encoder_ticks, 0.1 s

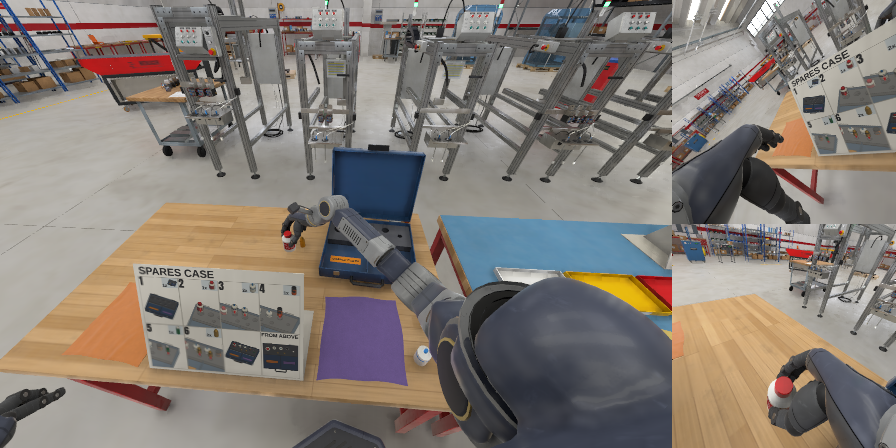R joints 31 50 -48 62 55 -57 16, 664 -151 142, -1 50 -87, 100 2 0, 36, tips 15 21 124, 24 72 125, 6 74 125, -10 42 56, -22 42 51. L joints 38 5 17 141 40 -105 -30, 338 325 241, 26 0 -97, -97 0 -26, 96, tips 15 12 123, 21 -106 124, 4 -106 125, -13 -107 122, -28 -104 102. Torso joints 634. Base. Head -28 42. Camera 107 -39 703, 65 -35 -67, -47 -88 0
2396,2621,1503,2752,2679,1401,2227,36,15,21,124,24,72,125,6,74,125,-10,42,56,-22,42,51,2481,2105,2238,3647,2507,853,1711,96,15,12,123,21,-106,124,4,-106,125,-13,-107,122,-28,-104,102,634,0,0,2048,1728,2526

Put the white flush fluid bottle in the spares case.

2433,2620,1500,2757,2646,1412,2277,22,17,43,119,23,62,123,6,64,122,-11,42,57,-22,42,51,2481,2103,2238,3647,2507,855,1710,96,15,12,123,21,-106,124,4,-106,125,-13,-107,122,-28,-104,102,635,0,0,2048,1729,2525
